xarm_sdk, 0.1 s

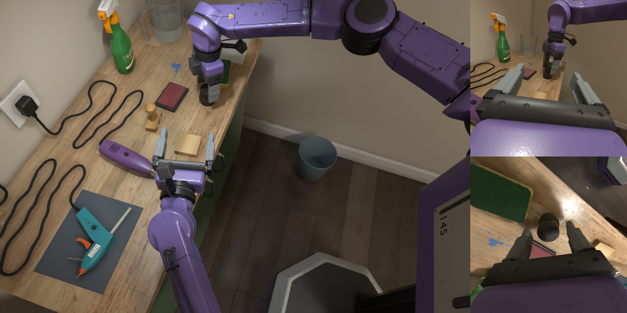R 649 -370 54, 1 0 -100, -71 71 0, 68. L 609 -143 145, 26 -97 0, -97 -26 0, 92. Camera 426 204 730, 10 -50 -86, -95 -31 7
right.set_servo_cartesian([649.2, -369.6, 54.3, -179.9, 0.3, -134.9])
right.set_gripper_position(612)
left.set_servo_cartesian([609.1, -143.1, 145.1, 152.5, -89.8, -47.5])
left.set_gripper_position(834)

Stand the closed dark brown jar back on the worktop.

right.set_servo_cartesian([649.4, -369.7, 69.1, -179.9, 0.3, -134.9])
left.set_servo_cartesian([609.1, -143.0, 145.1, 153.3, -89.8, -48.3])
